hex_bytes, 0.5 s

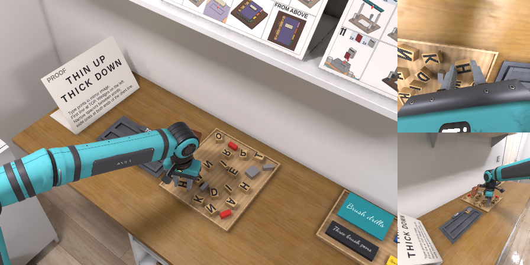R -46 1099 751, 0 100 0, -96 0 29, 33. Base. Camera 1137, 0 75 67, 100 -1 0

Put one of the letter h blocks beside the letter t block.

67D9B86417FD800543BDE800800800
